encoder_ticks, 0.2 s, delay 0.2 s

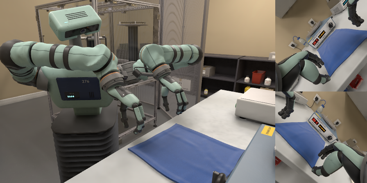R joints 136 14 -88 66 -110 63 -148, 567 233 941, 7 6 -100, 76 64 9, 34, tips 13 16 104, 18 62 105, 3 63 105. L joints -52 108 91 133 110 -114 129, 452 371 939, 6 6 -100, -76 -64 -9, 33, tips 12 -17 105, 18 -62 106, 4 -62 106. Torso joints 93. Camera 1035 221 1181, -96 6 -29, 6 100 0
3596,2212,1049,2794,797,2765,360,34,13,16,104,18,62,105,3,63,105,1462,3277,3089,3562,3302,745,3513,33,12,-17,105,18,-62,106,4,-62,106,93

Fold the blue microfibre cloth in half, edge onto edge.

3571,2180,1046,2744,804,2749,339,34,13,16,104,18,63,105,3,63,105,1445,3281,3052,3553,3237,801,3493,33,12,-16,105,18,-62,106,4,-63,106,93
